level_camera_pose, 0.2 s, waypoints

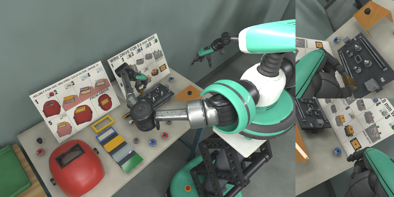R 342 867 1100, 0 100 0, -98 0 18, 72, tips 15 -12 123, 15 105 124, 6 44 76, -10 39 69, -21 39 61. L -38 885 894, 0 100 -1, -75 0 -67, 8, tips 15 -30 124, 16 -62 125, 7 -45 63, -10 -43 56, -22 -42 51. Base. Camera 1032, 0 73 68, 100 0 0
R585717525500600500402500518072t500500500i500500500m500500500r500500500l500500500 L491721474500600499425500433008t500500500i500500500m500500500r500500500l500500500 B500500500

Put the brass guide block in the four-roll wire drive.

R583718525500600500403500525062t500507501i500488502m500500498r500500497l500500498 L494722475500600499425500433000t501484495i502516494
